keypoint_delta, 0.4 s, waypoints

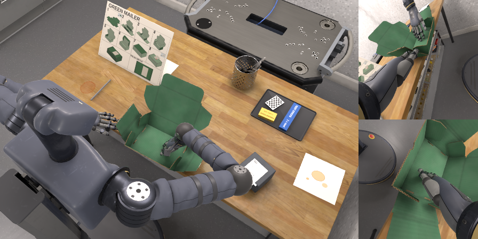R 6 1277 641, 33 91 -26, -70 42 58, 29, tips 55 104 74, 26 141 100, 4 154 101, -18 145 97, -40 123 85. L -365 1246 756, 14 99 1, -99 14 -7, 29, tips 56 -104 75, 26 -144 96, 4 -150 106, -17 -145 98, -40 -123 85. Base. Camera 2063, 0 83 55, 100 0 0

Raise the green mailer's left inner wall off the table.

R500510501496498499518489480i500502497m501490510r500499501l500501500 L515493514497501503506500489t500500500i501499498m500497496r500501500l500500500 B500500500
